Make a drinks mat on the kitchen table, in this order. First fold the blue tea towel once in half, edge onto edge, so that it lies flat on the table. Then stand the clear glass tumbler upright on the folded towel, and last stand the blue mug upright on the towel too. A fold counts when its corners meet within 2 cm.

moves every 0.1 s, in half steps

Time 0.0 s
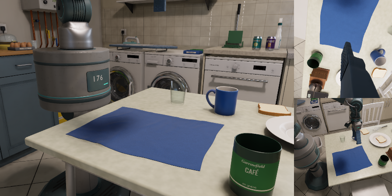C516 R509486405500600500550500587090e452388474

R499498504
R501506503500496500500
R506518500500488500494
R512532498500478500500
R516546498500470500496
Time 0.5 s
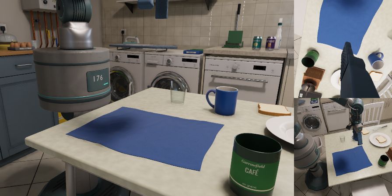C516 R511492404500600500539500592081e454389472

R518554498498464499500
R519556497498464499496
R519556495500464500500
R518556492500464500497
R517558494499464497500
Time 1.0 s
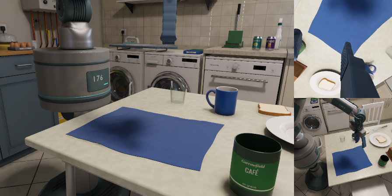C516 R516508402500600500505500600073e461396466

R517558494499464497496
R519556497500464500500
R519556497500464500496
R519556497498464499500
R519556497498464499496
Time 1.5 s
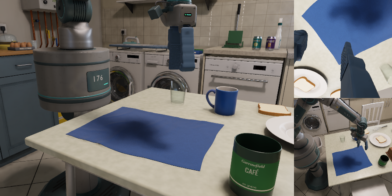C516 R521525400500600500471499596062e468405459

R520558497499464497500
R521558495499464497496
R521556495500466500500
R520556497500466500496
R519556497498464499500
